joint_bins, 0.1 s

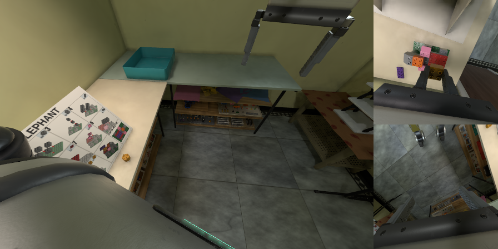R joints 104 11 -71 77 -81 114 -110, 444 -23 1219, 0 0 -100, 0 100 0, 110. L joints 63 132 -109 84 -64 56 -129, -11 674 942, 0 0 -100, -93 -36 0, 30. Torso joints 475. Base. Head 25 50. Camera 110 33 1343, 58 27 -77, 42 -91 0

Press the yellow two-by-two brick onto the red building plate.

128 128 128 128 128 128 128 255 131 126 123 124 129 126 126 0 128 128 128 128 128 128
